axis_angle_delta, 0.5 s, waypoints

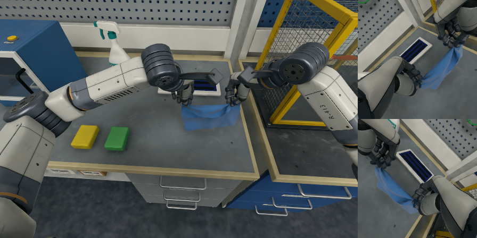R 479 -143 979, -3 8 -100, 93 36 0, 0, tips 16 43 122, 21 56 124, 4 58 124, -12 53 122, -28 56 109. L 468 1 977, -2 -9 -100, -98 22 0, 0, tips 16 -45 121, 22 -58 125, 4 -56 124, -12 -53 121, -28 -55 109. Camera 115 5 1338, 62 4 -78, 6 -100 0

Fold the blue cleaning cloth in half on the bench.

right position: 3.8 0.4 -3.0; rotation: -0.13 -0.06 0.99 0.5; thumb: 0.1 0.5 -0.2; index: 0.0 -0.5 -0.2; middle: 0.0 -0.2 -0.1; ring: 0.0 0.0 0.0; little: 0.0 0.0 0.0
left position: 3.7 0.4 -2.7; rotation: 0.02 -0.04 1.00 0.5; thumb: 0.0 -0.5 -0.2; index: -0.1 0.7 -0.2; middle: 0.0 0.1 -0.1; ring: 0.0 0.0 0.0; little: 0.0 0.0 0.0
